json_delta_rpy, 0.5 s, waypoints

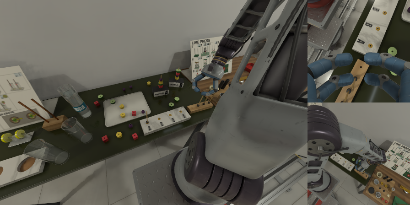R 579 -199 156, -22 48 -85, 90 43 1, 16, tips 18 -16 130, 18 16 130, -18 16 131, -18 -16 131. Base. Head -21 48. Camera 305 161 519, 62 -24 -75, -36 -93 0

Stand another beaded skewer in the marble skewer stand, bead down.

{"arm": {"position": {"x": -0.8, "y": -25.5, "z": -0.8}, "rotation": {"roll": -0.6, "pitch": 0.2, "yaw": -0.5}, "thumb": {"thumb_x": 0.0, "thumb_y": 0.1, "thumb_z": 0.0}, "index": {"index_x": 0.0, "index_y": 0.1, "index_z": -0.1}, "middle": {"middle_x": 0.0, "middle_y": 0.5, "middle_z": -0.4}, "ring": {"ring_x": 0.0, "ring_y": -0.4, "ring_z": -0.4}}}
